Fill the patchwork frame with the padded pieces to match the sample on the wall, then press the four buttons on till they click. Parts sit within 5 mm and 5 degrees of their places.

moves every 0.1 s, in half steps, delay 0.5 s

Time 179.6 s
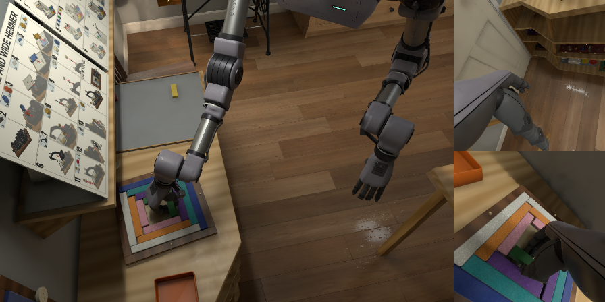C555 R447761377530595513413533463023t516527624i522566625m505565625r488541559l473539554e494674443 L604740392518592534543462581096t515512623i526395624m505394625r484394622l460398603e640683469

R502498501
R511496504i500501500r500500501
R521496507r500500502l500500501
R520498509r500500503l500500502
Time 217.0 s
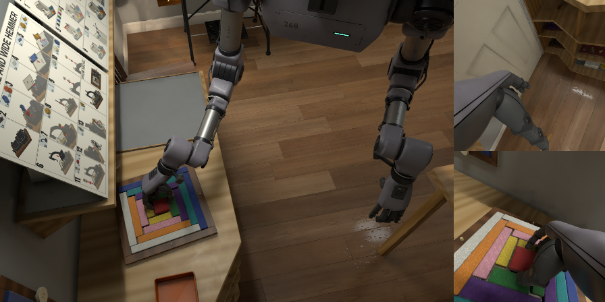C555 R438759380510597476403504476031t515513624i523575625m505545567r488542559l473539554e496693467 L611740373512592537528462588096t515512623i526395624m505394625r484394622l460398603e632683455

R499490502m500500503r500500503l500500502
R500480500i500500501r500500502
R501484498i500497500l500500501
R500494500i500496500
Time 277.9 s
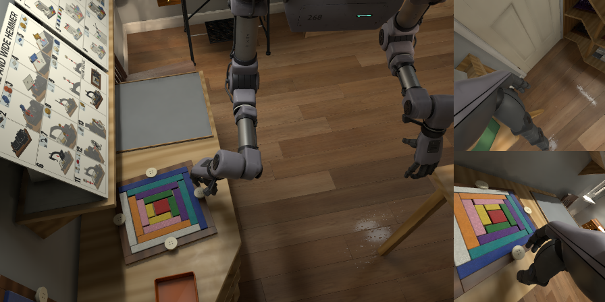C555 R478745389508600494424510564048t515515625i523579625m505579625r489540566l473537559e509693456 L644740410499592538497462592096t515512623i526395624m505394625r484394622l460398603e636683494

R512490538
R506494519
R502498507
hold
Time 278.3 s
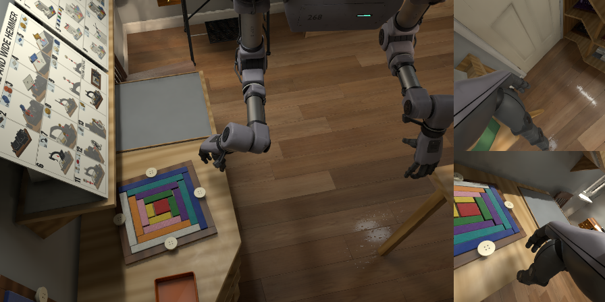C555 R486742411508600494424510564048t515515625i523579625m505579625r489540566l473537559e519689479 L644740410499592539497461592096t515512623i526395624m505394625r484394622l460398603e636683494

hold
hold
hold
hold
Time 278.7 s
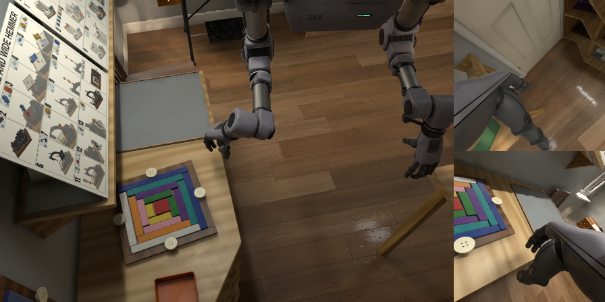C555 R488740419508600494424510564048t515515625i523579625m505579625r489540566l473537559e522687484 L644740410499592539497461592096t515512623i526395624m505394625r484394622l460398603e636683494

hold
hold
hold
hold
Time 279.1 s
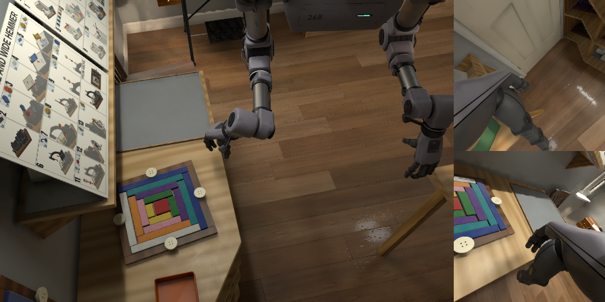C555 R488740419508600494424510564048t515515625i523579625m505579625r489540566l473537559e522687484 L644740410499592538497462592096t515512623i526395624m505394625r484394622l460398603e636683494

hold
hold
hold
hold
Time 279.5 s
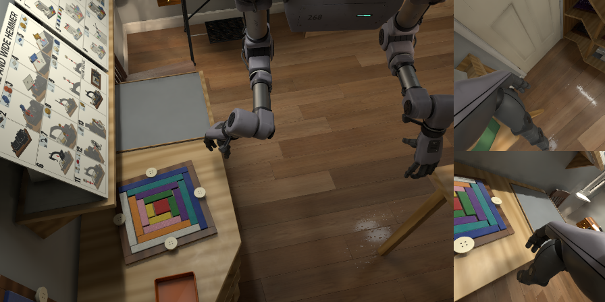C555 R488740419508600494424510564048t515515625i523579625m505579625r489540566l473537559e522687484 L644740410499592538497462592096t515512623i526395624m505394625r484394622l460398603e636683494

done
